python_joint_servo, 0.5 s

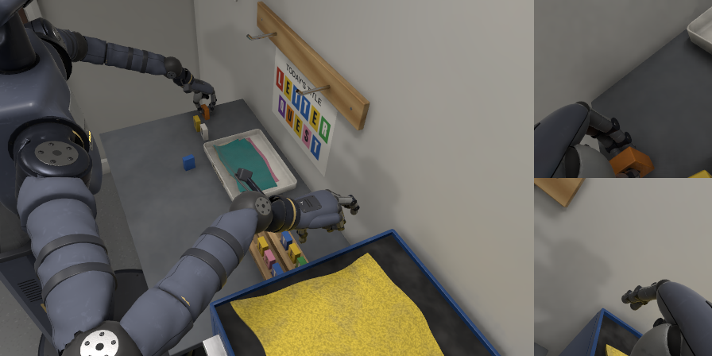R joints 69 89 -76 126 32 -41 64, 530 -364 333, 42 1 -91, 91 2 42, 96, tips 15 -12 123, 24 106 124, 7 106 126, -10 40 66, -22 39 59. L joints 15 62 -36 83 49 -34 23, 520 470 39, 0 0 -100, -100 -6 0, 13, tips 15 -31 124, 24 -60 126, 6 -59 126, -9 -40 58, -21 -40 53. Torso joints 744. Base. Camera 179 -794 1011, 30 63 -72, 92 -40 4
right.servo_j([1.201, 1.548, -1.333, 2.201, 0.565, -0.718, 1.118])
right.gripper.move(0.096)
right.move_thumb(0.015, -0.012, 0.123)
right.move_index(0.024, 0.106, 0.124)
right.move_middle(0.007, 0.106, 0.126)
right.move_ring(-0.010, 0.040, 0.066)
right.move_little(-0.022, 0.039, 0.059)
left.servo_j([0.256, 1.083, -0.622, 1.447, 0.863, -0.599, 0.400])
left.gripper.move(0.013)
left.move_thumb(0.015, -0.031, 0.124)
left.move_index(0.024, -0.060, 0.126)
left.move_middle(0.006, -0.059, 0.126)
left.move_ring(-0.009, -0.040, 0.058)
left.move_little(-0.021, -0.040, 0.053)
torso.move(0.744)
base.move(0.000, 0.000, 0.000)

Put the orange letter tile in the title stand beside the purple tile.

right.move_index(0.024, 0.106, 0.125)
right.move_little(-0.021, 0.039, 0.059)
left.servo_j([0.256, 1.094, -0.617, 1.463, 0.867, -0.609, 0.406])
left.gripper.move(0.001)
left.move_thumb(0.017, -0.046, 0.120)
left.move_index(0.023, -0.052, 0.123)
left.move_middle(0.006, -0.051, 0.123)
left.move_ring(-0.010, -0.043, 0.056)
left.move_little(-0.021, -0.041, 0.051)
